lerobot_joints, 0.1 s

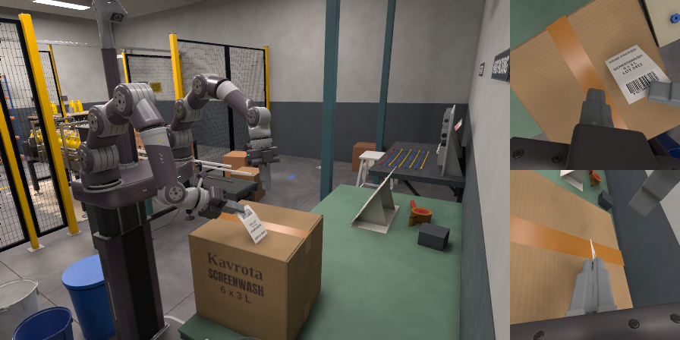R joints 6 39 16 108 -72 -58 142, 531 -55 418, 48 76 -43, 67 -1 74, 0. L joints -14 41 3 75 7 49 -29, 583 33 475, 18 -15 -97, -63 -77 0, 0. Torso joints 878. Base. Camera 1013 -781 806, -48 83 -29, 87 49 -3
{"right_j1.pos": 5.6, "right_j2.pos": 39.1, "right_j3.pos": 16.4, "right_j4.pos": 107.9, "right_j5.pos": -71.5, "right_j6.pos": -58.0, "right_j7.pos": 142.3, "right_grip.pos": 0, "left_j1.pos": -14.4, "left_j2.pos": 41.1, "left_j3.pos": 2.6, "left_j4.pos": 74.6, "left_j5.pos": 7.2, "left_j6.pos": 49.3, "left_j7.pos": -28.9, "left_grip.pos": 0, "t1.pos": 878.0, "forward.pos": 0.0, "left.pos": 0.0, "turn_left.pos": 0.0}

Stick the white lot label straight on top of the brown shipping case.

{"right_j1.pos": 5.6, "right_j2.pos": 39.2, "right_j3.pos": 16.7, "right_j4.pos": 108.0, "right_j5.pos": -71.2, "right_j6.pos": -58.1, "right_j7.pos": 141.8, "right_grip.pos": 0, "left_j1.pos": -15.1, "left_j2.pos": 42.7, "left_j3.pos": 2.2, "left_j4.pos": 72.6, "left_j5.pos": 7.6, "left_j6.pos": 49.5, "left_j7.pos": -30.3, "left_grip.pos": 0, "t1.pos": 878.1, "forward.pos": -0.1, "left.pos": -0.1, "turn_left.pos": 0.0}
